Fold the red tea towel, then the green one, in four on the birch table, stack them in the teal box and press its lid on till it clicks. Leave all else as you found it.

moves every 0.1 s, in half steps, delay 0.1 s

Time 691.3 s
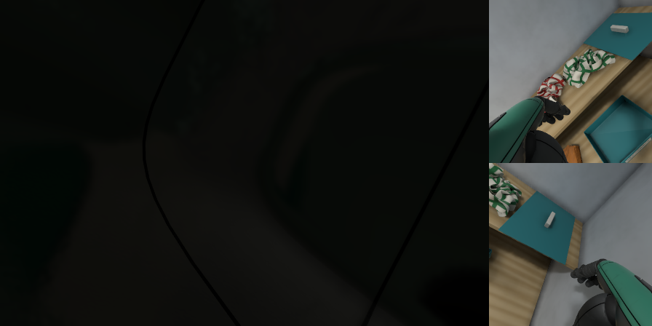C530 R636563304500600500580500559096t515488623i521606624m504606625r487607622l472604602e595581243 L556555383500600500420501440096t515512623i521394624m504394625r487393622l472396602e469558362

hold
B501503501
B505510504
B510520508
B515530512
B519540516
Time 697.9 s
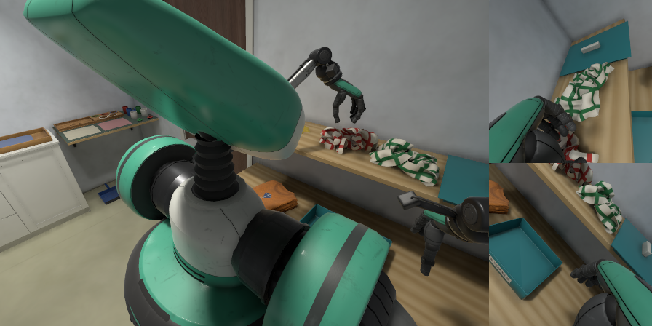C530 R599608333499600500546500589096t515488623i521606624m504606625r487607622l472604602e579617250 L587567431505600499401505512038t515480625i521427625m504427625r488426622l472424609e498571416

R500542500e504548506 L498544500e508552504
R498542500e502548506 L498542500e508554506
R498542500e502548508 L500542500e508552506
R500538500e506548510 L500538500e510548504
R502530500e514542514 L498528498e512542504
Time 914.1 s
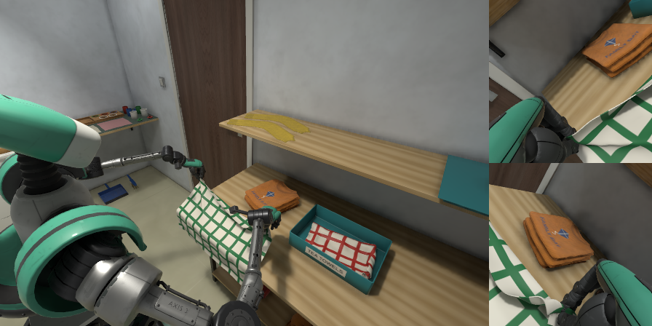C530 R524669413506598517537482591000t515531623i521544623m507546625r488547622l472549609e494624301 L443665494516598508413518454000t512456624i521449626m504449626r488453621l472451609e335626453

R553492559514500494500 L555492561508498486500
R553492559514502494500 L555492559506498486500
R553492557514502494500e501502558 L553492559506500486500
R551492555514500492500e501498558 L551492559508500488500
R547492553512500494500 L547492553508498488500
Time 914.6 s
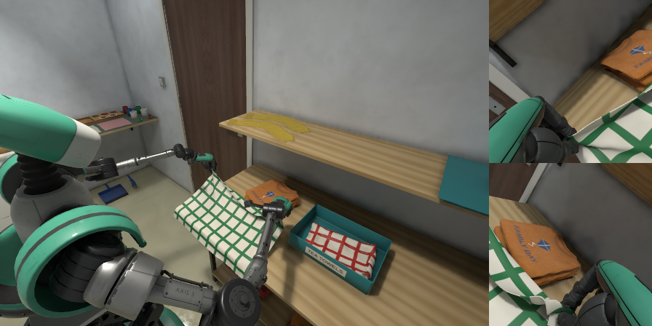C530 R538668428511595528536470588000t515531623i521544623m507546625r488547622l472549609e494626316 L457664510527595513415530456000t512456625i521449626m504449626r488453621l472451609e351627454

R535492540510500496500 L537492540506498490500
R524492526 L524492526
R506492506500502498500 L502492502500500500500
R488492488496502500500 L480492478498500504500
R472492470490500504500 L461492457496500508500e444498507
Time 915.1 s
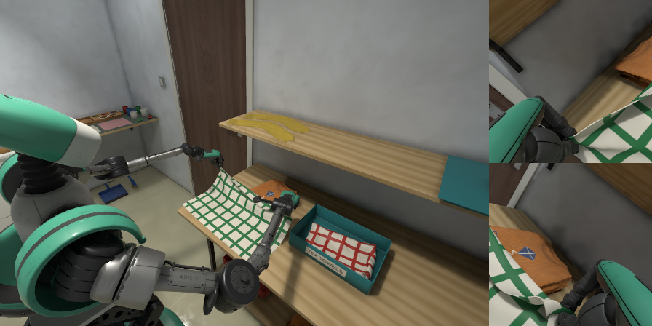C530 R544667435513594532535465587000t515531623i521544623m507546625r488547622l472549609e493625322 L463663516530594516417534456000t512456625i521449626m504449626r488453621l472451609e355626454

R464492462486500506500 L451492445494500512500
R461496457484500506500 L447498439492500514500
R459502455484500506500 L449504439492500516500
R459510455486500508500 L451514441492500516500
R461518457486500508500 L453524445492500514500
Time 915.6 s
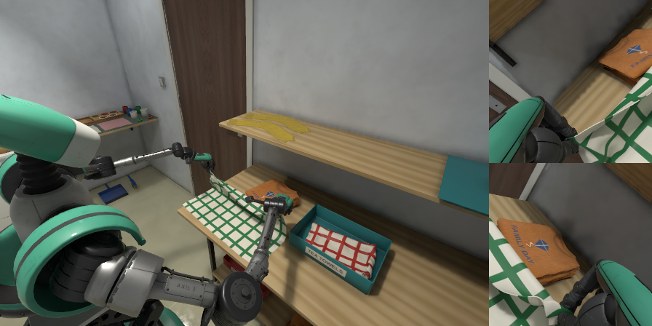C530 R534667424509598520537478590000t515531623i521544623m507546625r488547622l472549609e494624311 L450663502519597511414522454000t512456624i521449626m504449626r488453621l472451609e339625454

R463524460486500506500 L455532447492500512500
R462526462488500506500 L457536451492502512500
R466526466490498506500 L463536458492502512500
R472524470490498504500 L468530466494500510500
R480516478492500502500 L478520476496500506500
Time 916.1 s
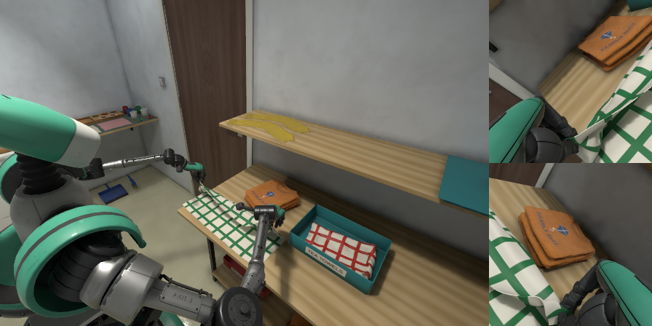C530 R524674413504599510537490592000t515531623i521544623m507546625r488547622l472549609e494624304 L438672489509599505412510454000t512456624i521449626m504449626r488453621l472451609e330626452

R488510486 L486514484498500504500
R494504494498500502500 L494506492498500504500
hold
hold
hold
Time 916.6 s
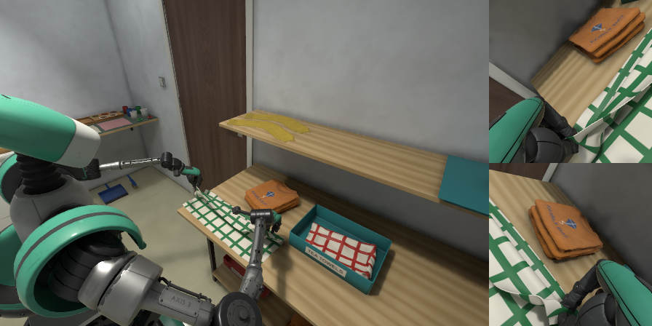C530 R522676411503600507538493592000t515531623i521544623m507546625r488547622l472549609e494624302 L435674486506600503412507453000t512456624i521449626m504449626r488453621l472451609e329626452

hold
hold
hold
hold
R496504496 L496504498
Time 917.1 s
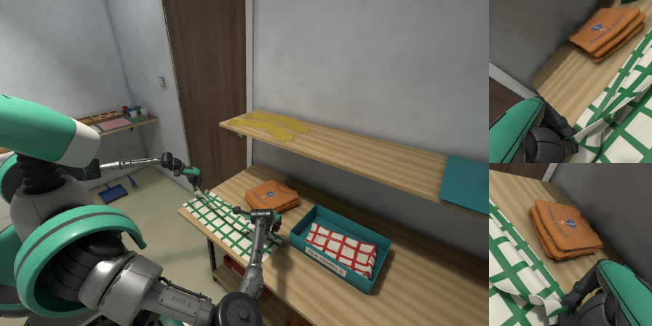C530 R522676411503600507538493592000t515531623i521544623m507546625r488547622l472549609e494624303 L436674486506600503412507453000t512456624i521449626m504449626r488453621l472451609e329626452

R492508492498500500500 L492508494
R484514486 L486516488498500502500
R478520480496500502500 L482522484498500504500
R474528474496500502500 L478528482498500504500
R472530472496500502500 L476530480498500504500
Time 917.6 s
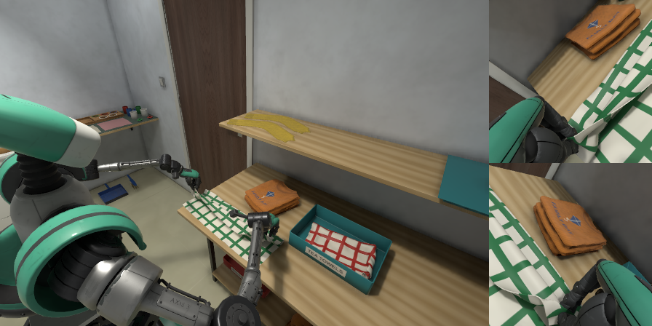C530 R518679407502600505538495592000t515531623i521544623m507546625r488547622l472549609e493624299 L432678483504600502412505454000t512456624i521449626m504449626r488453621l472451609e326626450

R470530474496500502500 L476532480498500504500
R472528478496500502500 L478530482498500504500
R478526480496500502500e500496488 L480530484498500504500
R482522482 L484526486e490498498
R486518486 L488522488e492496500
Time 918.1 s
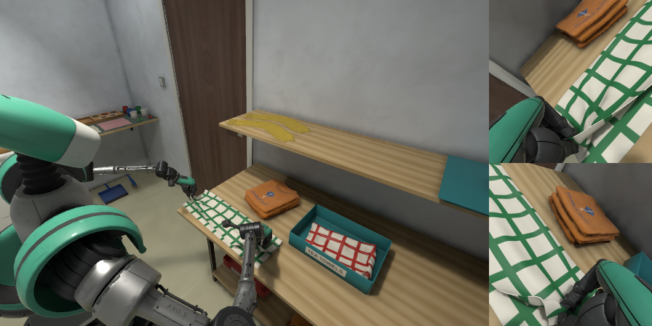C530 R511687401500600501538499593000t515531623i521544623m507546625r488547622l472549609e492624294 L427687478501600501412501453000t512456624i521449626m504449626r488453621l472451609e322626449

R486516488 L490516492
R490512492 L492514492498500502500
R496508496498500500500 L496508494
R498504498 L498504498
hold
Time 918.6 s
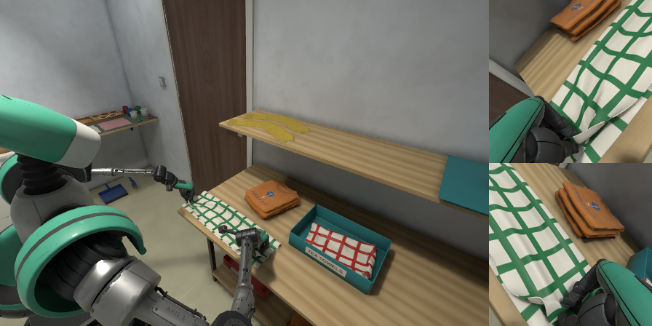C530 R508691399500600500538500593000t515531623i521544623m507546625r488547622l472549609e491624293 L425690476500600500412500453000t512456624i521449626m504449626r488453621l472451609e321626448

hold
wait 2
L498500498
R500500498 L496500494
R498500496 L492498492
R496498496 L490498490
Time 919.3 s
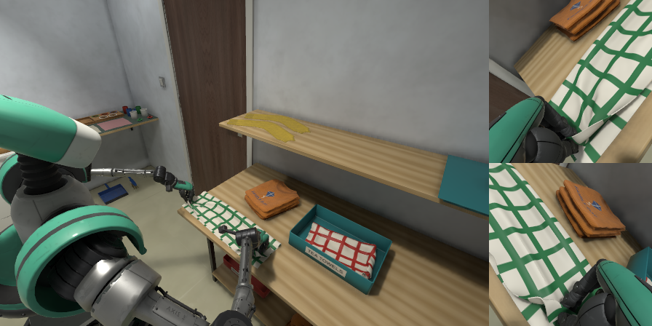C530 R508691398500600500538500593000t515531623i521544623m507546625r488547622l472549609e491624293 L424690475500600500411500453000t512456624i521449626m504449626r488453621l472451609e320626448

R496498498 L488500490
R496500498 L488500490
R498500498 L490500492
L494500494
hold
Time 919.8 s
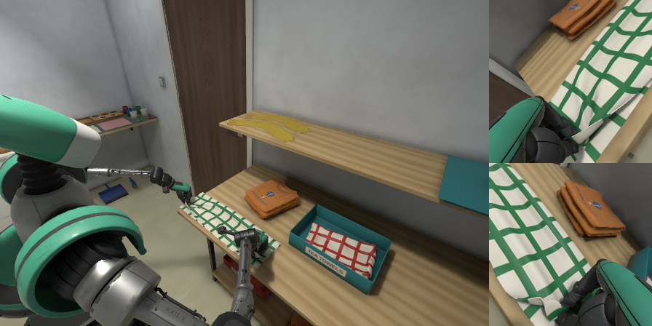C530 R508691398500600500538500593000t515531623i521544623m507546625r488547622l472549609e491624292 L421690473500600500412500453000t512456624i521449626m504449626r488453621l472451609e317625448

hold
hold
Rt502523492i498491496m498495497r500502500l500502501 Lt505475489i498516494m500508496r499497501l499498500
Rt501511497i500508502m497507499r500507500l498510501 Lt504494496i499502498m500496498r499492501l498491501
Rt500495501i499522503m498519501r499524502l499521501 Lt503515500i500485500m500487500r499482501l498478501
Rt499489501i498526501m498523500r499526502l501521500 Lt503521500i500480499m500483499r500480501l500478500
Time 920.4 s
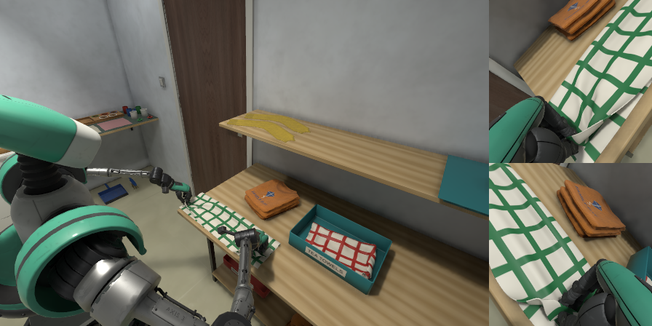C530 R508691398500600500538500593003t516535623i523552626m505554625r487556622l471559610e491624292 L421690473500600500412500453000t512459624i521447627m504444625r487445622l470442610e317625448

Rt499485502i498519500m499518500r500516499l502515499 Lt504524500i500478498m500486499r501487500l502485499
Rt500492500i499511499m499510499r501506498 Lt501514500i500488499m500489499r501492499l502493499
Rt500498500m500504500l500503499 Lt500505500i500497500m500495500r500495499
Ri500502500 Lt499500500
hold
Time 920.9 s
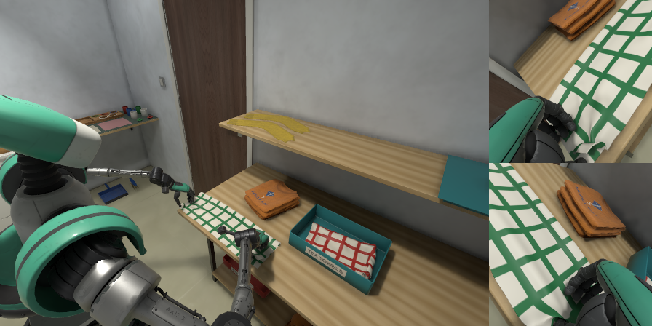C530 R508691398500600500538500593036t515521624i521573625m504572625r488573622l472574609e491624292 L421690473500600500412500453037t515480624i521427625m504428625r487428622l472426609e317625448

Lt500499500r500499500
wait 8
R498498498 L500498498
R498496498 L498496498
R500490498 L498490498
R500480498 L496482498
R500470496 L496470498
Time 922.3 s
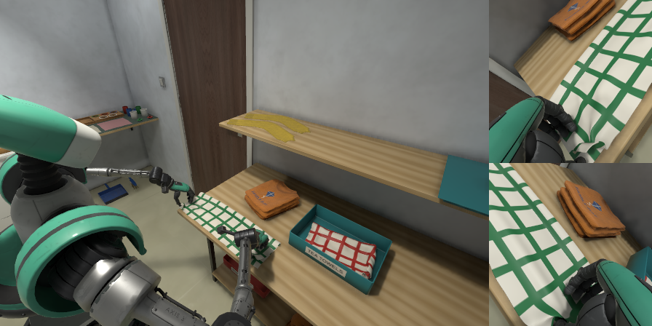C530 R507689397500600500538500593036t515521624i521573625m504573625r488573622l472575609e491623292 L421689472500600500412500453036t515479624i521428625m504428625r487427622l472426609e316624448

R500458496 L496458498
R500446498 L500446502
R502436500 L506436504
R502432504 L510432504
R500434506 L510436506
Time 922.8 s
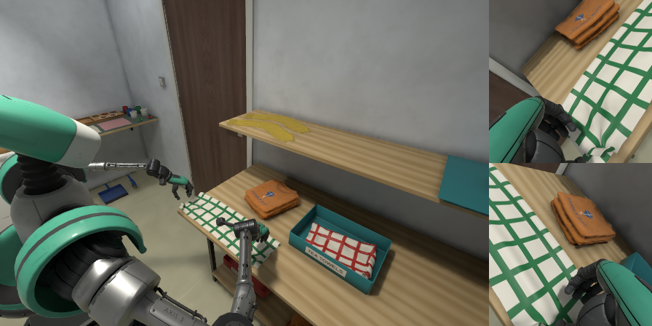C530 R508676397500600501538499592036t515521624i521573625m504573625r488573622l472575609e493618290 L421676473500600500412500453036t515479624i521428625m504428625r487427622l472426609e315619450

R502446506 L510446506
R502464504 L508462504
R500478502 L504478502
hold
R500498500
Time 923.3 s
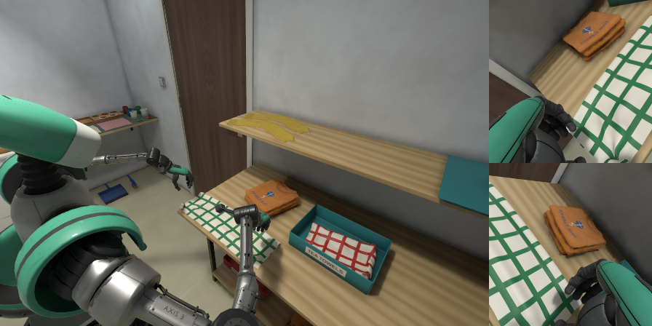C530 R508665398500600500538500593036t515521624i521573625m504573625r488573622l472575609e494616290 L423665474500600500412500453036t515479624i521428625m504428625r487427622l472426609e316617451

L500500500
hold
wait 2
B504500500
B510499500
B518498501
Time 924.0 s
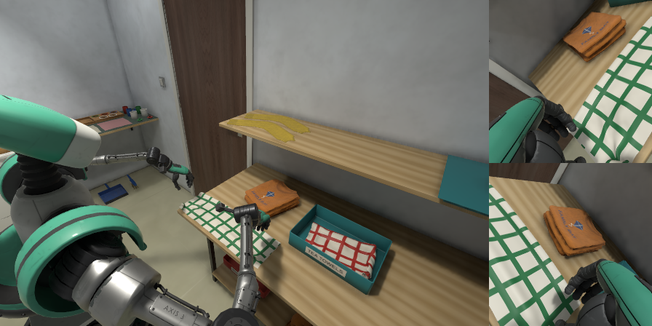C530 R509665399500600501538499593036t515521624i521573625m504573625r488573622l472575609e495616292 L424664475501600500412501453036t515479624i521428625m504428625r487427622l472426609e318617452

B524497501
B530496501
B535496501
B538496501
L500500502 B539495501
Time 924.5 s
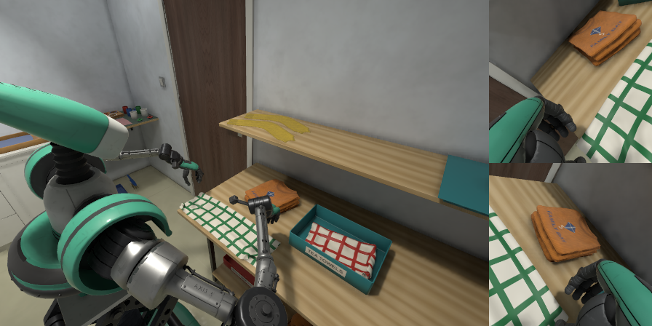C530 R522665411500600500538500593036t515521624i521573625m504573625r488573622l472575609e508616303 L436665486500600500412500453036t515479624i521428625m504428625r487427622l472426609e330617463

B539495501
B538495501
B536496501
B532496501
B526497501
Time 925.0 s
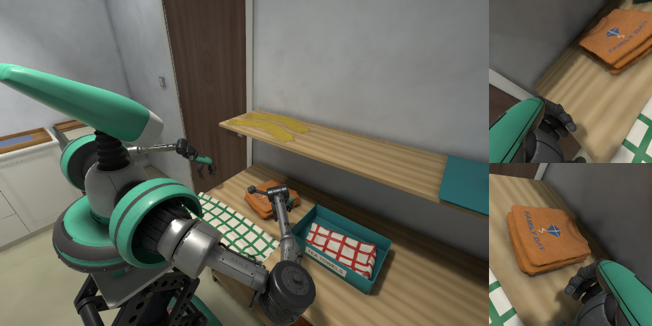C530 R537665424500600500537500593036t515521624i521573625m504573625r488573622l472575609e523616316 L451665500500600500412500453036t515479624i521428625m504428625r487427622l472426609e345617476

B519498501
B512499501
hold
hold
R496498498t500499500m500501500r500501500l500501500 L498498496t500501500i500499500m500499500r500499500l500498500
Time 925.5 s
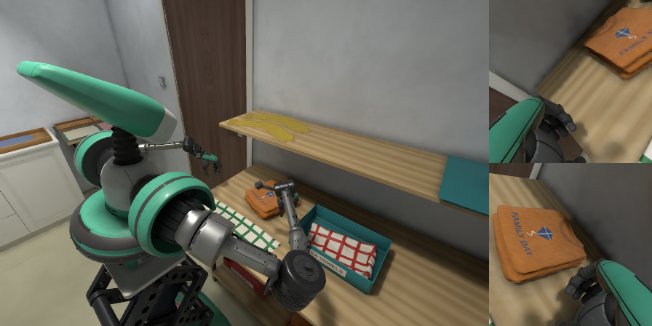C530 R541665428500600500537500593036t515521624i521573625m504573625r488573622l472575609e528616321 L455665503500600500412500452036t515479624i521428625m504428625r487427622l472426609e349617479

R490498500500494500500t500494500i500506500m500506500r500506500l500506500 L498498486500506500500t500506500i500493500m500493500r500493500l500493500
R482500504500488500500t500491500i500509500m500509500r500509500l501509500 L496500472500512500500t500509500i500491500m500490500r500490500l500490500
R468500506500480500500t500492500l500508500 L493500450500522500500i500492500m500492500l501493500
R450498507500470500500l500504500 L489500426500532498500l500497500
R436498507502462500500 L485498406500542498500l500499500
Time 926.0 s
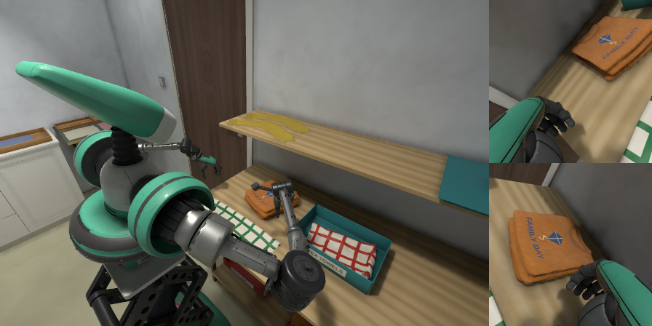C530 R534665430500600500523500597054t515513624i521581625m504581625r488582622l472584609e528616321 L453665493501600500406501467054t515487624i521418625m504418625r487418622l473416609e345615478

R430498509502456500500 L483498394500548498500
R426498511502454500500 L483498390498550498500
R426498513500454500500 L483500390498550500500
R426502515500454502500 L489502394500548500500
R428504517500454502500 L497504398498548500500
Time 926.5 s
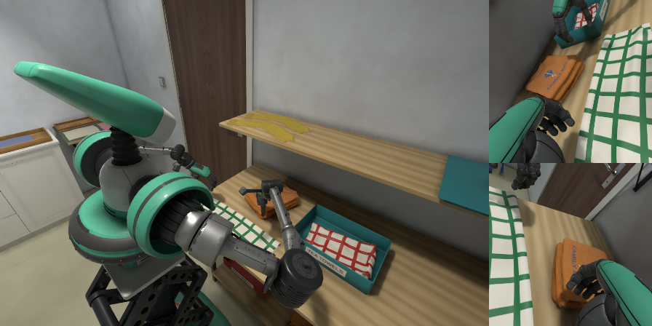C530 R514665433500600501481499598054t515512624i521582625m504582625r488582622l472584609e528619325 L449665464501600501401501511055t515488624i521418625m504418625r487417622l472415609e341612476

R430510525502452500500 L511508406498548500500
R432516533502452500500 L525514416498546498500
R433520539500452502500 L539522428498546498500
R435526543498452500500 L547526437500544500500
R441532543500456500500 L549532445500538500500
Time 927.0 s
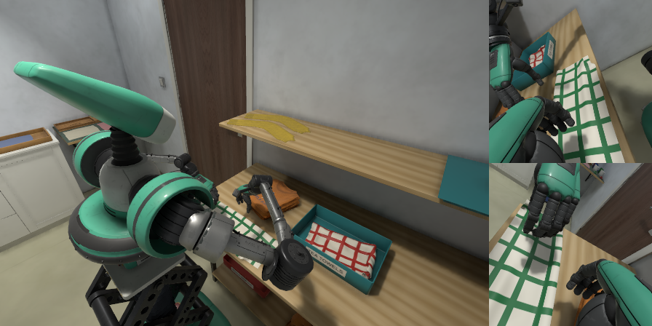C530 R495670442499600501440499580054t515512624i521582625m504582625r488582622l472584609e526627342 L457670442502600499415502552055t515488624i521418625m504418625r487417622l472415609e355627478

R447536539502462500500 L545536453500534500500
R460536529502470500500 L534538462498528500500e556530497
R472536522500478500500 L526534472500520500500
R482528516500486500500 L516528484500512498500
R488518510500492500500 L508518490500506498500
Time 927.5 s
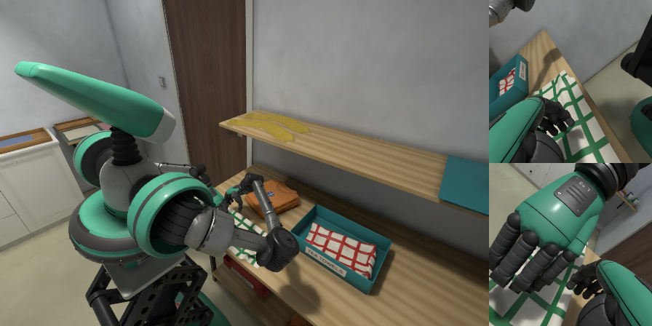C530 R486679450499600501421499562054t515512624i521582625m504582625r488582622l472584609e522633355 L465679433501600499429501570055t515488624i521418625m504418625r487417622l472415609e369635476

R494508504 L502510496
hold
L500500500500500500500
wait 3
R500500500
R502500500 L502500500
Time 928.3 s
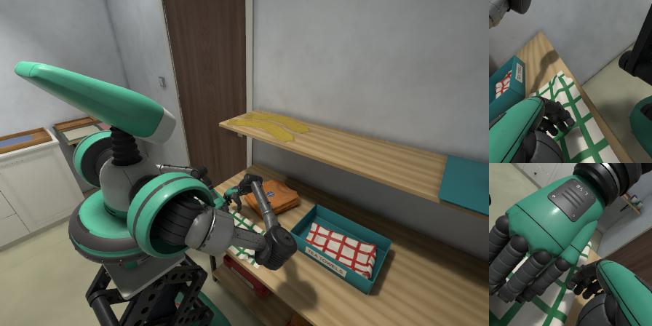C530 R485681450499600501421499561054t515512624i521582625m504582625r488582622l472584609e522633356 L466681433501600499430502571055t515488624i521418625m504418625r487417622l472415609e370636476

hold
hold
hold
R498508500 L498506500
R498516502e500500500 L498516502
R498526502 L498526502
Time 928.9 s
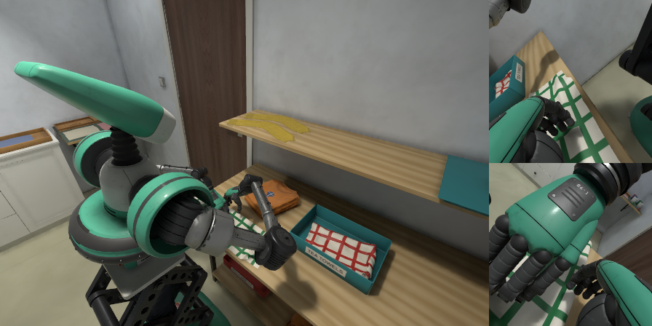C530 R485682450499600501421499561054t515512624i521582625m504582625r488582622l472584609e521634356 L466682433501600499429502571055t515488624i521418625m504418625r487417622l472415609e370636476

R498532502 L496534502500502500500
R496540500 L496540502
R498538502 L498540502
R500534502 L498532500
R500526500 L500524500
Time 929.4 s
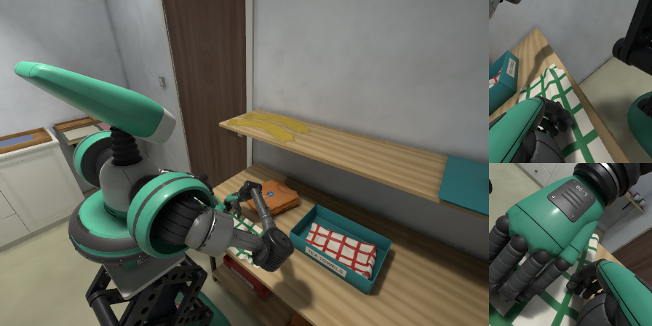C530 R484692451499600501421499561054t515512624i521582625m504582625r488582622l472584609e519637357 L465692433501600499430502572055t515488624i521418625m504418625r487417622l472415609e369639474

R500516498 L500516500
R500512498 L498518500
R500512500500500502500
hold
Rm500501500 Lt500498501
Rt501501501 Lm500499501
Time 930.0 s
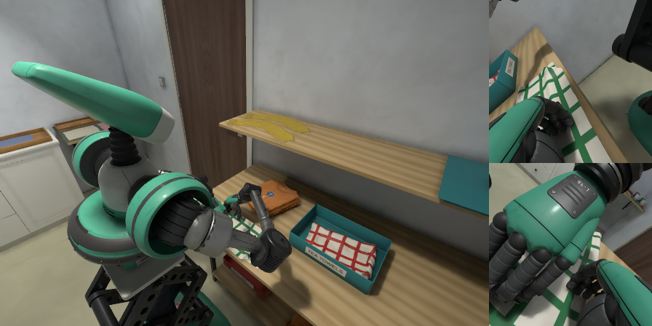C530 R484693451499600501421499561055t514511624i521582625m504581625r488582622l472584609e519637357 L465692433502600500430501571056t515489624i521419625m504419625r487417622l472415609e369639473

Rt501504500i500497500m500498500r500497500l500497500 Lt500496501i500503501m500502501r500503500l500502500
Rt501506500i500495500m500495500r500495500l500495500 L498516502t500495500i500505500m500505500r500505500l500504500
Rt501505500r500495500l500495500 L498514502r500505500
Rt501505500i500495500m500495500r500495500l500495500 Li500505500m500505500r500505500l500504500
R500514498i500495500m500495500r500495500l500495500 Li500505500m500505500r500505500l500504500
Ri500495500r500495500l500495500 Lm500505500r500505500
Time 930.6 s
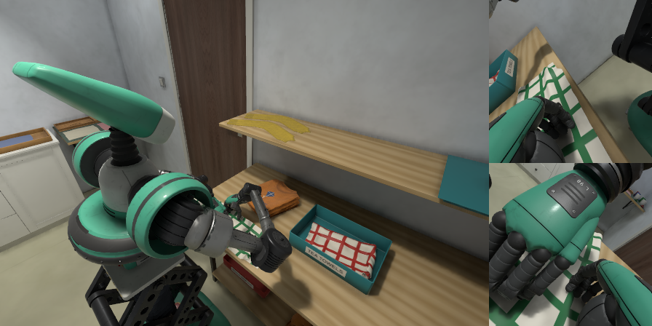C530 R484693451500600501421499561049t515512624i521576625m504575625r488575622l472577609e519637357 L465692433502600500430501571051t514489624i521423625m504424625r487424622l472421610e369639473

Rt500501500i500495500m500496500r500495500l500495500 Lt501494500i500505500m500505500r500505500l500504500
Ri500495500m500496500r500495500l500495500 Li500505500m500505500r500505500l500504500
Ri500495500m500496500r500495500l500495500 Lt501499500m500505500r500505500l500504500
Ri500494500m500496500r500495500l500495500 Li500505500m500505500r500505500l500504500
Rm500495500r500495500l500495500 Li500505500m500505500r500505500l500505500
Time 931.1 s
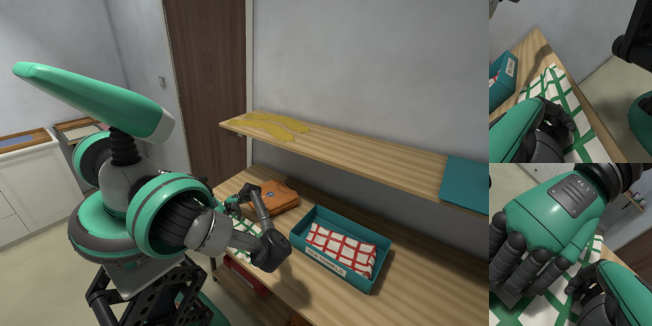C530 R484693451499600501421499561044t514511624i521571626m504569625r488567622l472569609e519637357 L465692433502600499430502572046t514489624i521428625m504430625r487432622l472427610e369639473

Ri500494499r500495500l500495500 L498514504i500505500m500505500r500505500l500505500
Ri500493499m500495500r500495500l500495500 Li500505500m500506500r500505500l500505500
Ri500494500m500495500r500495500l500495500 Li500505500m500506500r500505500l500506500
Rm500496500r500495500l501495500 Li500505500m500506500r500505500l500506500
Ri500495500m500495500r500494500l501495500 Li500505500m500506500r500506500l501506500
